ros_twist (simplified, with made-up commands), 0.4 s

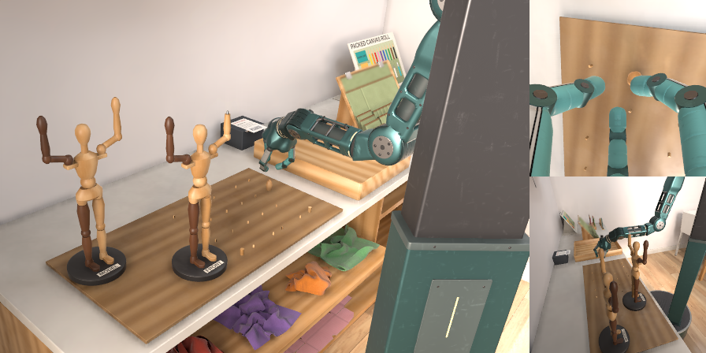R 480 300 104, 36 15 -92, -86 -34 -39, 30, tips 0 -23 152, 20 12 152, -20 12 152. Base. Camera -921 451 785, 88 -9 -46, -7 -100 6

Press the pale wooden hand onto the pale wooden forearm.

twist: {linear: {x: 0.003, y: -0.004, z: -0.048}, angular: {x: 0.00, y: -0.01, z: -0.01}}
gripper: {position: 0.030}
thumb: {thumb_x: 0.000, thumb_y: 0.000, thumb_z: 0.000}
index: {index_x: 0.000, index_y: 0.000, index_z: 0.000}
middle: {middle_x: 0.000, middle_y: 0.000, middle_z: 0.000}
cmd_vel: {linear: {x: 0.000, y: 0.000}, angular: {z: 0.000}}
